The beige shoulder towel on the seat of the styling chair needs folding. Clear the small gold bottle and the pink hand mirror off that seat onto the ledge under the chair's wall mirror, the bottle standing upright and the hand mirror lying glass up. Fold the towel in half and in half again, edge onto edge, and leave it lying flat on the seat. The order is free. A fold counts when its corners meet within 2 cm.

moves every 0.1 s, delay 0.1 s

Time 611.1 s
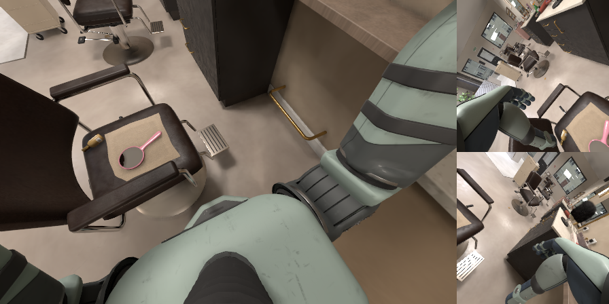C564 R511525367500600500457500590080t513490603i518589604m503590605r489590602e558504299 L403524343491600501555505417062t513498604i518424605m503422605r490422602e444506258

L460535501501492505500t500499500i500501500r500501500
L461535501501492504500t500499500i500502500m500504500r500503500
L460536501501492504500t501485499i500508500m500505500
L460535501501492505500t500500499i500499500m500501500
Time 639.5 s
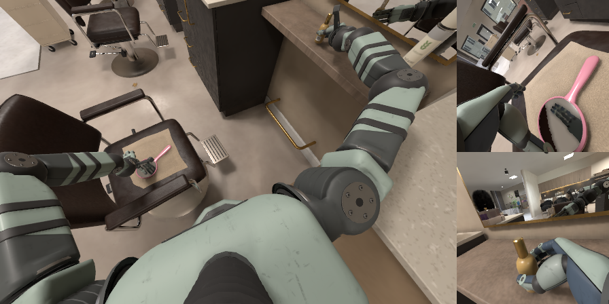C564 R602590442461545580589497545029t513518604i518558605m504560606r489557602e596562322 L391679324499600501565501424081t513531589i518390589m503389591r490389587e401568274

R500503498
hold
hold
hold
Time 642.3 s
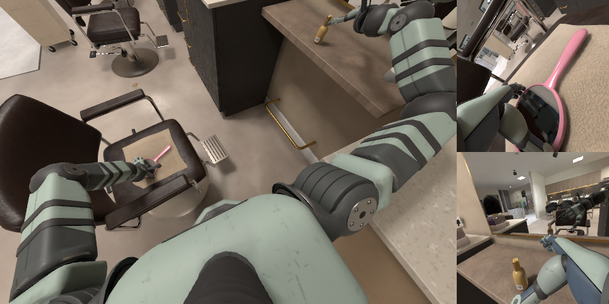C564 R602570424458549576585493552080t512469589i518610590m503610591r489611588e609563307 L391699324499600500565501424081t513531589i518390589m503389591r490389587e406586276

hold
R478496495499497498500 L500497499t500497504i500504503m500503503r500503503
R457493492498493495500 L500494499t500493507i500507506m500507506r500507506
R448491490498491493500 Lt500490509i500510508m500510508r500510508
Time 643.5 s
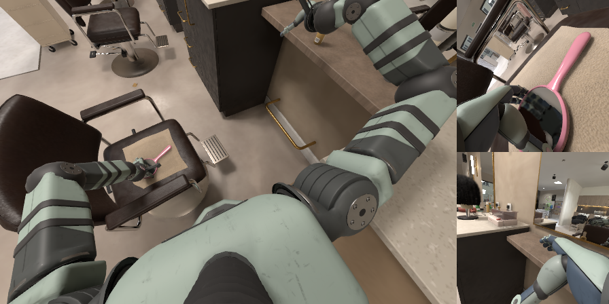C564 R550572415452570553557479580080t512469589i518610590m503611591r489611588e600554316 L391697325499600501565502424081t513524595i518400597m503400599r490404599e406585276

R454514492496487489500 Lt500494503i500508504m500505502
R453514492496487489500 L500498499t500493504i500510505m500506503e497499497
R453514492496487490500 L500495499t500492504i500511505m500507503
R453514492496487490500 L500489500t499490504i500512505m500508503
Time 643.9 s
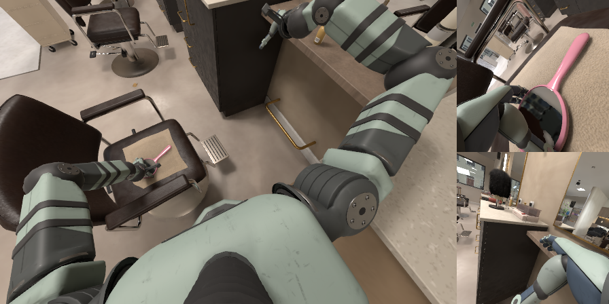C564 R531579411456581539537476590080t512469589i518610590m503611591r489611588e592549322 L392696324499600501565501424081t514522597i518399598m503400600r489404599e405584275

R453514492496487489500 L500483500t499488505i500513506m500509503
R453513492496487489500 L500478500
R457513492496488490500 L500478499t499486505i499514506m500510503r500503501
R473507494498492494500 L500485499
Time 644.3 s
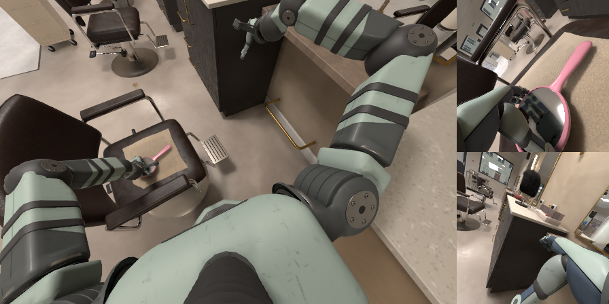C564 R511586408463589526515478596080t512469589i518610590m503611591r489611588e579544328 L392689324499600501565501424081t514522597i518400599m503401601r489404599e403577275

R491502497 Lt499484506i499515506
hold
R501499499 Lt498482506i500517506m501511503
L503499501
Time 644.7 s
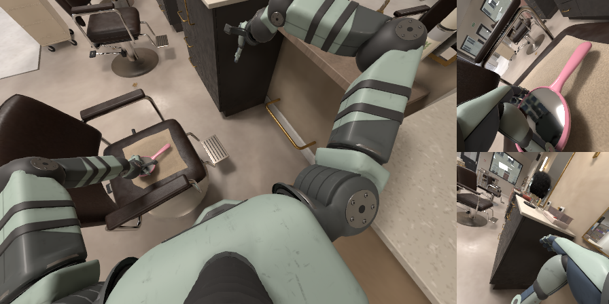C564 R509587407464590525512478597080t512469589i518610590m503611591r489611588e577543329 L392687324499600501565501424081t515522597i518400599m503401601r489404599e402576275

L518499507500497499500t498480507i500518506m501512503r501503501
L534498514500494499500t498479507
L543497518500493500500t499478507i499519506r500504501
L544497518501493501500t500476507
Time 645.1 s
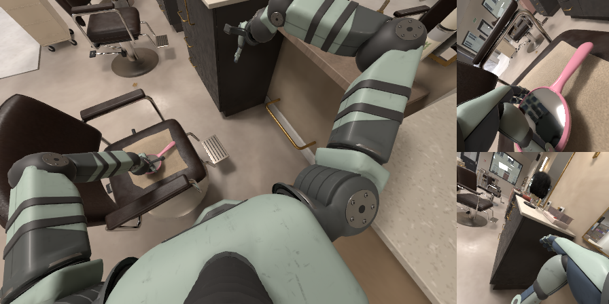C564 R509587407464590525512478597080t512469589i518610590m503611591r489611588e577543329 L404687329499600500570501429081t514522597i518401599m503401601r490404599e409578280

L543497517500493500500
L542498517500493500500t500474507i499520506m500513502r500503501
L540501517500493500500
L537505515500494500500
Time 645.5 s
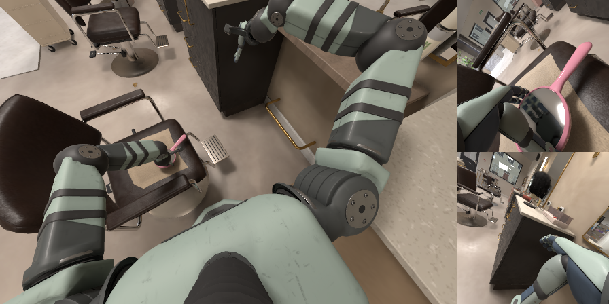C564 R509587407464590525512478597080t512469589i518610590m503611591r489611588e577543329 L422687337499600501577501436081t515521598i518401599m503401601r489405599e423583287

L524514509500496500500
R497501497500499500500e499505502 L512521504501498500500t498475507m501513503r501503501
R485513487500494498500 L503520500
R474526477500488495500 L500514500500500500500t499482507i500515506m501510503
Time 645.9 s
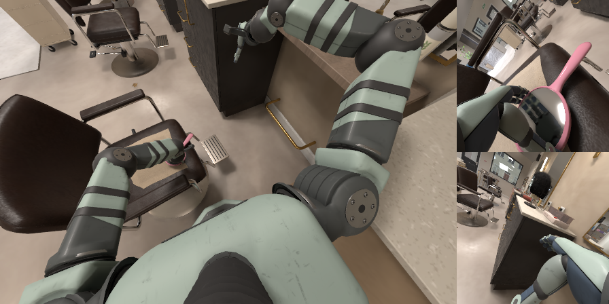C564 R506589405464590524509478597080t512469589i518610590m503611591r489611588e577545329 L429694340499600501580501440081t515521598i518400599m503401601r489404599e432592288

R468532473501485494500 L499506500t499494502i500505502m500503501r500501500
R467533472501485495500 Lt501500500i500499500m499500500r499500500
R466533472500485495500 Lt498500499i500500499m500499499r500499499
R467533472500485494500 Lt498501499i500501500r500499499
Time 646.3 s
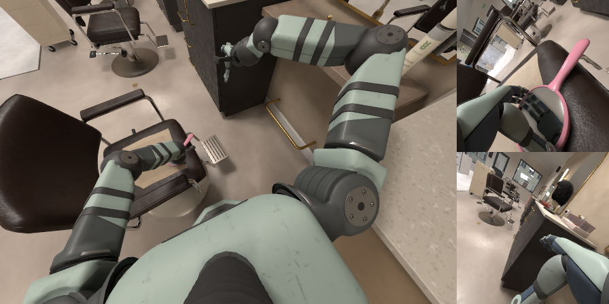C564 R493604393467593517485477596080t512469589i518610590m503611591r489611588e573548332 L429696340499600501580501440081t516522597i518398597m502399600r489403598e433594288

R467532472500485495500e482512510 L499500499t499501499i500501500m500500499r500499499
R467533472500485495500e480514510 Lt500503498i500498499m500498498r500497498
R467533472501485495500e476513510 Lt498507494i500494495m500493494r500492494
R466532472501485495500e474512509 L499497499t498508491i500492492m500491492r500490493
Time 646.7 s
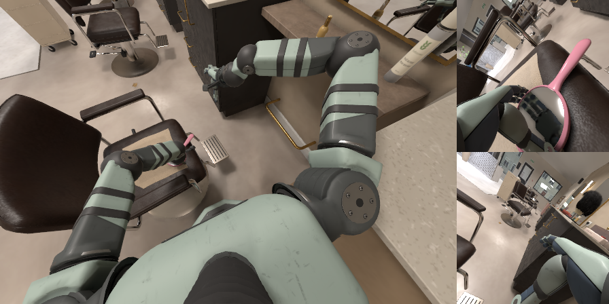C564 R479618381472595510462479590080t512469589i518610590m503611591r489611588e565552336 L429696340499600500580501440081t515526594i518396595m503396597r489399595e433594287

R466533471500485494500e472513508 L500485499t498505495i500495495m501494495r500492494
R467533472500485494500 L499472499t499498502i500505504m501504503r501501502
R467533472500486495500 L495464498500501500500t499492507i500511508m501510507r501508506
R467533472501486495500 L488462496500502500500t500489509i500512509m500512509r500511508
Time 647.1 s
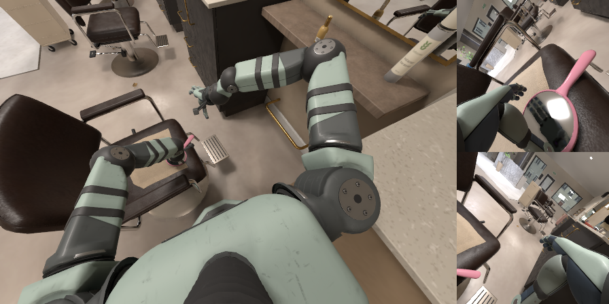C564 R465633369479598505442483580080t512469589i518610590m503611591r489611588e552558339 L428686340499600501579501439081t513528593i518396595m503396596r490396594e429585289

R467533472501485495500 L478463493500504500500t500490506i500511507m500512507r500512507e469467493
R467533471500485495500 L469464491500506500500t500493504i500511506m500512506r500511506
R467533472500485495500 L465465490500507499500t500495503i500511506m500512504r500511504
R468535473501486494500 L464465489500507499500t500495503i500511503m500511502r500511502
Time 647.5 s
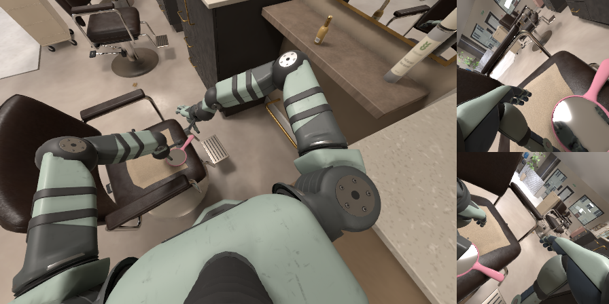C564 R451648357486599502425488564080t512469589i518610590m503611591r489611588e537565339 L416671337499600501574501433081t513517600i518410603m504411605r490410602e414570284

R469536473501486494500e462526492 L462465489500507500500t500494503i500510502m500510501r500510501
R470536473500486495500 L462466489500507500500t500493503i500507501m500505500r500505500
R471538475500486496500 L463466489500507500500t500491503i500505500m500505500r500504500
R472539476500487496500 L463466489500507500500t500490502r500503500
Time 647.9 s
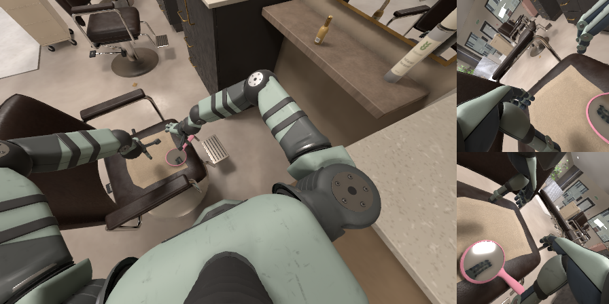C564 R438665346494600500412494547080t512469589i518610590m503611591r489611588e521576334 L400657332499600501567501426077t512509604i518421606m504420605r490420602e401555272

R473540477500488495500 L463466490500507500500t500490501
R476538479501489496500 L463466490500507500500t500495500
R485524486501492498500 L463465490500507500500
L463466490499507500500t500495501i500504501m500503500e485487467
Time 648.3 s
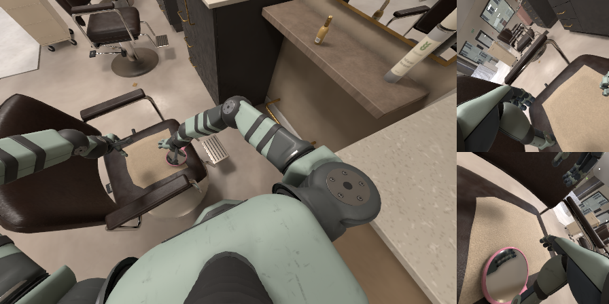C564 R428680338500600500405500532080t512469589i518610590m503611591r489611588e508587325 L384642328500600501559501419066t513501605i518423605m504422605r490422602e393545257

L464465490499507500500t500498500i500500501m500501500
R502499500 L466468490500506500500t500499500i500499500
L479479494m500499500
L493493497500501500500
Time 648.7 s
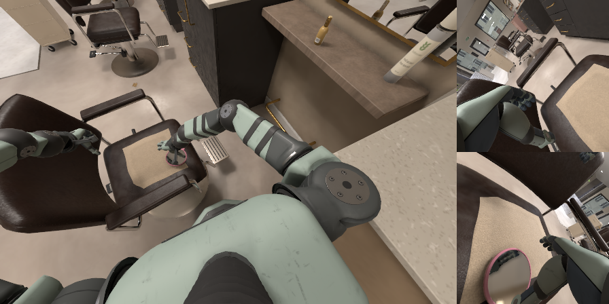C564 R428680338500600500405499532080t512469589i518610590m503611591r489611588e508587325 L370630325500600501552500415063t513498605i518423606m504423605r490422602e389541246

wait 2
L502499500
hold
R502499500
R503500501
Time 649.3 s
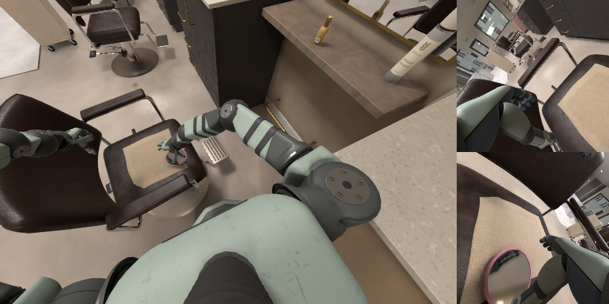C564 R428680338499600500405499532080t512469589i518610590m503611591r489611588e508587325 L370630325500600500552500414063t513499605i518422605m504423605r490422602e389541245

hold
L501499499
hold
hold
R502511500497500504500
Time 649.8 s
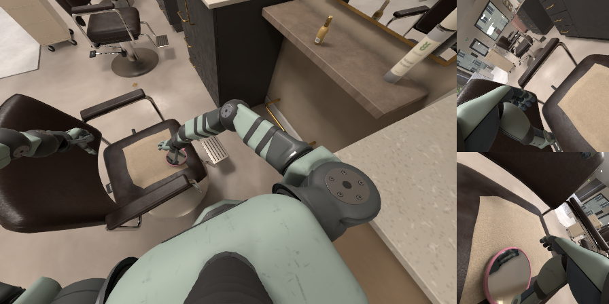C564 R429680338499600500405499532080t512469589i518610590m503611591r489611588e508587325 L370630324500600500552500414063t513499605i518422605m504423605r490422602e389541245

R503524501494499508500
R503528501493498508500
R502524500495499507500
R500517498497499504500
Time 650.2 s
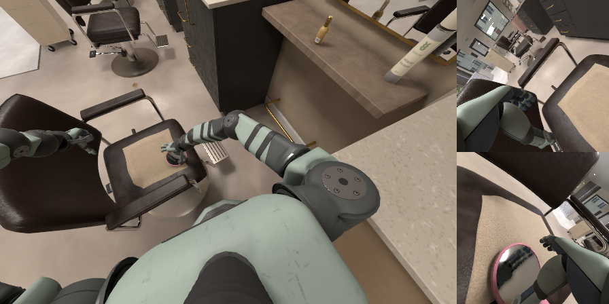C564 R429691338489599491405492531080t512469589i518610590m503611591r489611588e510599322 L370630324500600500552500414063t513499605i518422605m504423605r490422602e389541245

R500513498
R500510499
R500509498
R500505499
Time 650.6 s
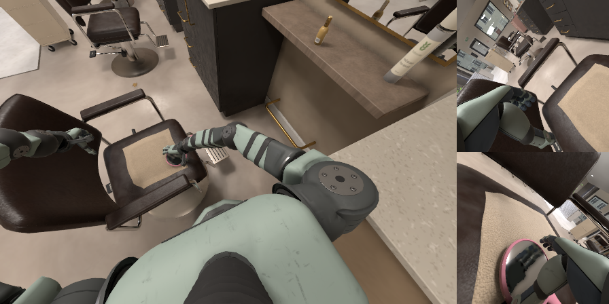C564 R428696338488599490405492531080t512469589i518610590m503611591r489611588e509605318 L370630324500600500552500415063t513499605i518422605m504423605r490422602e389541245

hold
R501499499
hold
Rt500502501i500499501m500498501r500498502
Rt500505504i500495504m500495504r500495504
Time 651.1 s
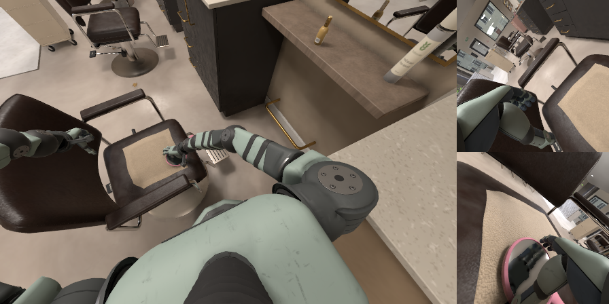C564 R428697338488599490405492531080t512469589i518609590m503610591r489610589e508605317 L370630324500600500552500414063t513499605i518422605m504423605r490422602e389541245

R501500499t500508507i500492507m500492507r500491507
Rt500510508i500490508m500490508r500490508
Rt500507506i500489508m500489508r500489508
Rt501498499i500499500m500489507r500489507
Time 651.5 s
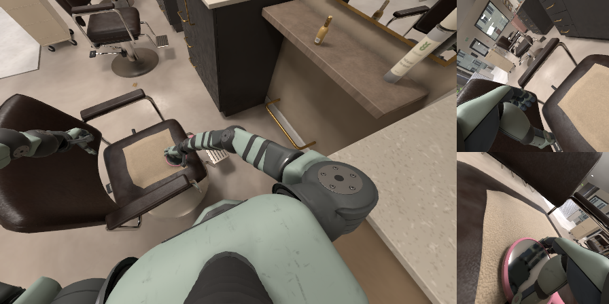C564 R428697338488599490405492531080t512474595i518602597m503600600r489599598e508606317 L370630325500600500552500414063t513499605i518422605m504423605r490422602e389541245

Rt500503501i500491504m500497500r500495502
Rt500507503i500490504m500497500r501496501
Rm500497500r501496501
Rt500508505i499492504r501498501
